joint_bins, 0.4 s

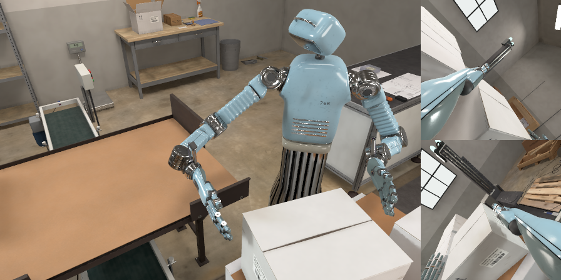R joints 35 47 -6 63 113 -71 27, 589 -231 303, -31 95 -9, 91 26 -33, 53, tips 57 141 61, 29 204 87, 5 216 95, -19 206 88, -44 175 77. L joints -11 36 -11 134 -4 -22 122, 458 147 322, 43 -90 -2, -90 -43 -9, 50, tips 57 -140 61, 29 -204 87, 6 -209 104, -20 -206 88, -45 -177 74. Torso joints 658. Camera 1292 -106 997, -80 -23 -55, -25 97 -3

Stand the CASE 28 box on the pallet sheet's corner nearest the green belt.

116 145 141 146 137 119 140 125 128 128 128 128 129 127 128 128 128 128 128 128 128 128 128 119 120 147 130 112 143 117 128 128 128 128 128 128 128 127 125 124 128 128 128 128 128 128 128
